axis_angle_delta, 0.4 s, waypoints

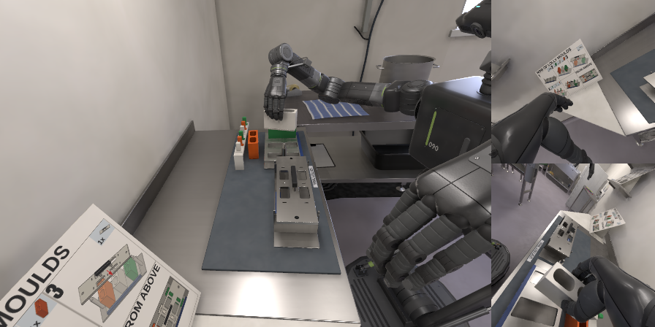R 478 -340 179, 1 0 -100, 36 93 0, 34, tips 16 20 124, 21 69 125, 5 68 125, -12 67 122, -28 65 110. L 479 379 302, 0 0 -100, -100 0 0, 96, tips 15 12 123, 21 -106 124, 4 -106 125, -13 -107 122, -28 -104 102. Base. Camera 680 531 534, -5 -84 -54, -99 11 -8

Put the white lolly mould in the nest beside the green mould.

right position: -1.8 -3.1 -6.4; rotation: 0.03 0.07 1.00 10.5; gripper: 1.9; thumb: -0.1 3.5 -1.2; index: -0.1 -1.9 -0.6; middle: 0.0 -1.0 -0.3; ring: 0.0 -0.4 -0.1; little: 0.0 -0.1 0.0
left position: 0.0 0.0 0.0; rotation: 0.42 -0.90 -0.10 0.1
